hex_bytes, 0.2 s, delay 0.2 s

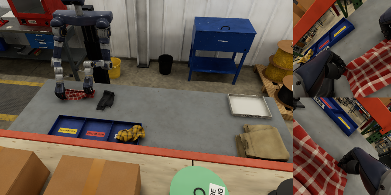R -737 1168 1206, 0 100 -3, 9 -3 -100, 0, tips 13 53 122, 22 50 125, 2 52 125, -13 47 122, -28 49 109. L -520 1116 1216, 0 100 -1, 10 1 100, 0, tips 17 -46 121, 21 -58 126, 4 -54 124, -12 -50 121, -28 -52 109. Base. Camera 1183, -1 70 71, 100 2 0

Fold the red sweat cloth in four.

7FC7FF80D800800800FFF7FE7F4807800800800800800800800800800800800800800800800800800800FFF800800800800800800800800800800800800800800800800800800
